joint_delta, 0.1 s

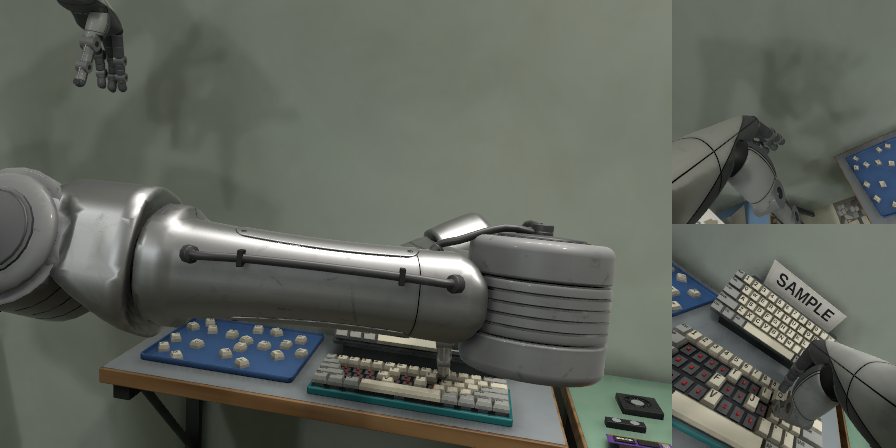R joints -26 88 16 113 64 -50 38, 489 -636 50, 0 0 -100, 97 -23 0, 4, tips 16 37 134, 17 65 135, 7 47 76, -11 44 68. L joints 120 35 -64 73 -96 99 -117, 584 -67 442, 0 0 -100, -100 0 0, 104, tips 9 10 133, 25 -112 135, 6 -113 135, -11 -113 131. Torso joints 662. Base. Camera -398 -496 407, 98 4 -17, 5 -100 6

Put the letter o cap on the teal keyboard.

R503498494498497503500497t500502499i500498499m500500500r500499500 B500500500
